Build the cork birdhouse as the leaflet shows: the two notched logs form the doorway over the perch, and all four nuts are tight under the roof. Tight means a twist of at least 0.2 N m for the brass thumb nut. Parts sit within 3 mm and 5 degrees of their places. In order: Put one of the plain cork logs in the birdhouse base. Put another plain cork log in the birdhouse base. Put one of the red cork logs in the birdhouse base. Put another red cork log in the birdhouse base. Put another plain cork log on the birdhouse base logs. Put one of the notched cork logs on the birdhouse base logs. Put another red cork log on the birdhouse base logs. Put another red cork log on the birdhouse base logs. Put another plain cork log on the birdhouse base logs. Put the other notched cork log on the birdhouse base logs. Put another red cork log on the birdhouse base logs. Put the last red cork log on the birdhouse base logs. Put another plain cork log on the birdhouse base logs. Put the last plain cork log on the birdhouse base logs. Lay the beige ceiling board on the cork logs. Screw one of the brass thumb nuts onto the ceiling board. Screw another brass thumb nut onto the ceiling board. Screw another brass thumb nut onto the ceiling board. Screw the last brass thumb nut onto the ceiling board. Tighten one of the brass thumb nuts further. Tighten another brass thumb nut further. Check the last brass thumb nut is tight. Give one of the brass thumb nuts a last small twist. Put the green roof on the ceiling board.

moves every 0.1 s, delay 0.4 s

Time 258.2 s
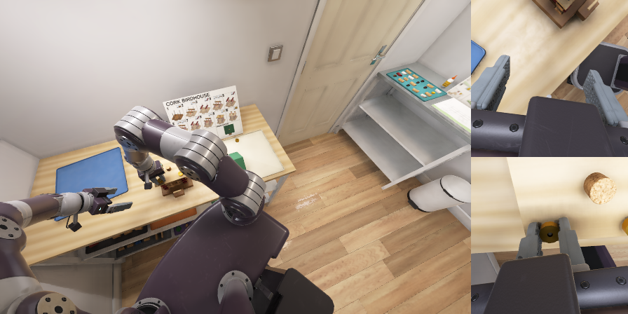C559 R411691333500600500597500524025e448577316 L386672306528588539581500442094e405570252 E448559

R500500498500558501500
R500499499500554501515
R500499499500534500500
hold
hold
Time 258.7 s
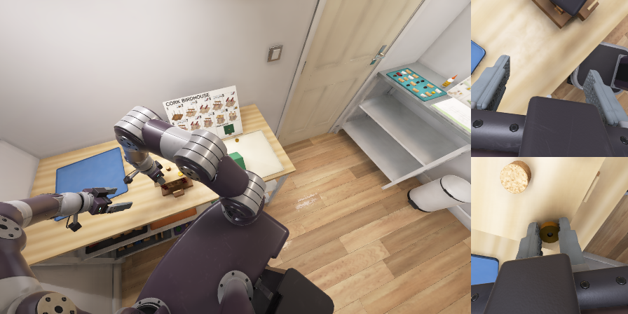C559 R411691333501600500572500431025e447577317 L386671306528588539581500442094e405570253 E448559

R501499499500496501500
R501500500500475500500
R501500500500453500500
R500499500500443500500
R501499499500441500500
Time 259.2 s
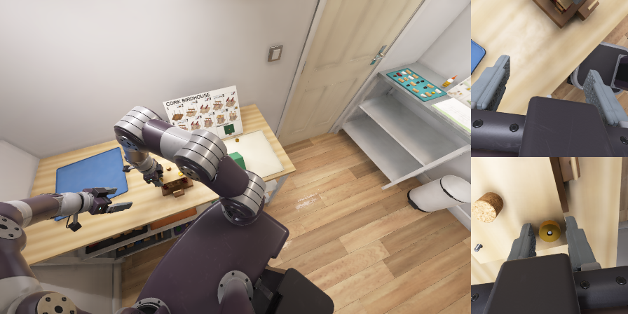C558 R411691333500600500528500404040e448577317 L386672306528588539581500442094e406570253 E448559

R501499499500442500500
R501499499500442500500
R501499499500443500500
R501499499500442500500
R501499499500442500500
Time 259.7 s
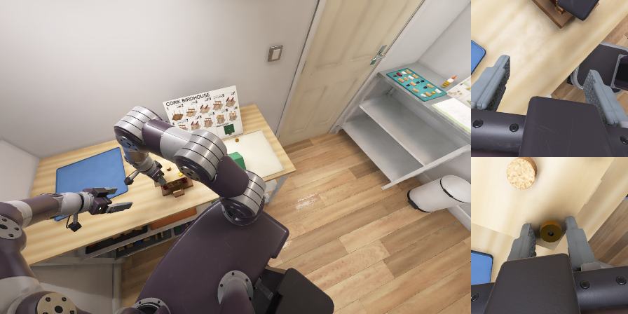C559 R411692333500600500594500466040e448577317 L386672306528588539581500442094e406570253 E448559

R501499500500442500500
R501499500500443500500
R501500500500442500500
R501499500500442500500
R501499499500442500500
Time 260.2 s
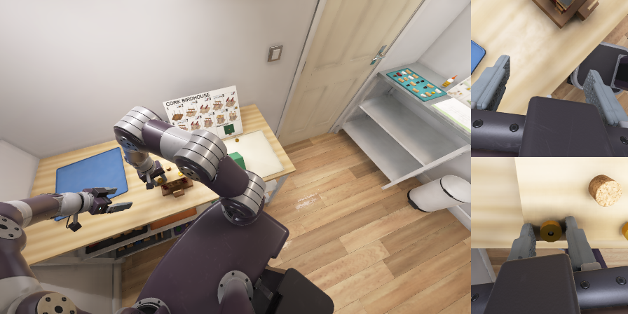C558 R411692333500600500572500570040e448577316 L386672306528588539581500442094e405570253 E448559

R501499499500442500500
R501499500500442500500
R501499500501442500500
R501499500501442500500
R501499499500443500500
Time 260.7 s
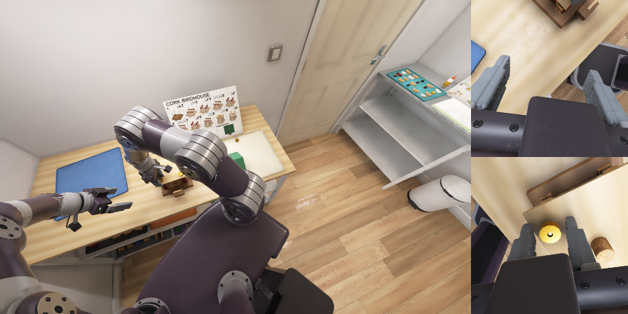C559 R411692333500600500468500595040e448577317 L386672306528588539581500442094e405570253 E448559

R501499499500446500500
R501499500500467500500
R501499500500489500500
hold
hold
